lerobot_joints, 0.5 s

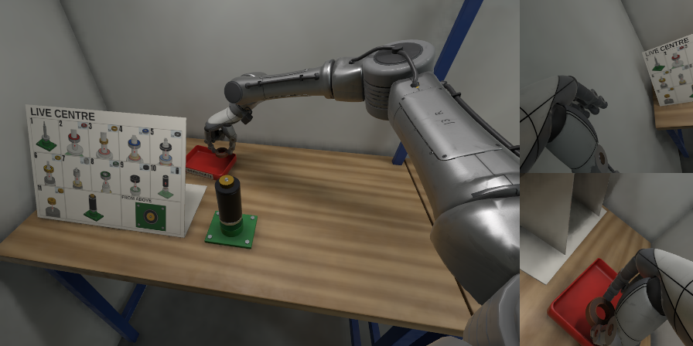R joints 88 46 -93 75 117 -38 -25, 778 -134 81, 0 0 -100, 51 86 0, 22, tips 14 24 134, 16 76 135, 7 49 68, -11 46 60. L joints 18 108 28 104 106 -94 26, 461 524 500, 0 0 -100, -100 0 0, 104, tips 9 10 133, 25 -112 135, 7 -113 135, -11 -113 131. Torso joints 709. Base. Head -20 41. Camera 135 -26 555, 70 -26 -66, -34 -94 0
{"right_j1.pos": 88.3, "right_j2.pos": 46.2, "right_j3.pos": -93.3, "right_j4.pos": 75.2, "right_j5.pos": 117.0, "right_j6.pos": -38.0, "right_j7.pos": -24.5, "right_grip.pos": 21, "right_thumb_x.pos": 14.2, "right_thumb_y.pos": 24.2, "right_thumb_z.pos": 134.1, "right_index_x.pos": 15.7, "right_index_y.pos": 75.8, "right_index_z.pos": 135.4, "right_middle_x.pos": 7.3, "right_middle_y.pos": 48.6, "right_middle_z.pos": 67.6, "right_ring_x.pos": -10.9, "right_ring_y.pos": 46.3, "right_ring_z.pos": 60.2, "left_j1.pos": 18.1, "left_j2.pos": 108.0, "left_j3.pos": 28.3, "left_j4.pos": 103.5, "left_j5.pos": 105.9, "left_j6.pos": -94.1, "left_j7.pos": 26.0, "left_grip.pos": 100, "left_thumb_x.pos": 8.8, "left_thumb_y.pos": 9.9, "left_thumb_z.pos": 133.1, "left_index_x.pos": 24.9, "left_index_y.pos": -112.5, "left_index_z.pos": 134.8, "left_middle_x.pos": 6.5, "left_middle_y.pos": -112.6, "left_middle_z.pos": 135.3, "left_ring_x.pos": -11.4, "left_ring_y.pos": -113.2, "left_ring_z.pos": 131.3, "t1.pos": 708.7, "forward.pos": 0.0, "left.pos": 0.0, "turn_left.pos": 0.0, "pan.pos": -20.1, "tilt.pos": 41.5}

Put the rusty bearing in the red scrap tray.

{"right_j1.pos": 88.3, "right_j2.pos": 46.3, "right_j3.pos": -93.3, "right_j4.pos": 75.3, "right_j5.pos": 117.0, "right_j6.pos": -38.0, "right_j7.pos": -24.5, "right_grip.pos": 6, "right_thumb_x.pos": 15.2, "right_thumb_y.pos": 45.2, "right_thumb_z.pos": 129.1, "right_index_x.pos": 18.6, "right_index_y.pos": 55.8, "right_index_z.pos": 130.3, "right_middle_x.pos": 7.3, "right_middle_y.pos": 48.0, "right_middle_z.pos": 67.8, "right_ring_x.pos": -10.9, "right_ring_y.pos": 46.1, "right_ring_z.pos": 60.5, "left_j1.pos": 18.1, "left_j2.pos": 108.0, "left_j3.pos": 28.3, "left_j4.pos": 103.6, "left_j5.pos": 105.9, "left_j6.pos": -94.2, "left_j7.pos": 26.1, "left_grip.pos": 100, "left_thumb_x.pos": 8.8, "left_thumb_y.pos": 9.9, "left_thumb_z.pos": 133.1, "left_index_x.pos": 24.9, "left_index_y.pos": -112.5, "left_index_z.pos": 134.8, "left_middle_x.pos": 6.5, "left_middle_y.pos": -112.6, "left_middle_z.pos": 135.3, "left_ring_x.pos": -11.4, "left_ring_y.pos": -113.2, "left_ring_z.pos": 131.3, "t1.pos": 708.7, "forward.pos": 4.1, "left.pos": 2.4, "turn_left.pos": 0.0, "pan.pos": -20.1, "tilt.pos": 41.5}
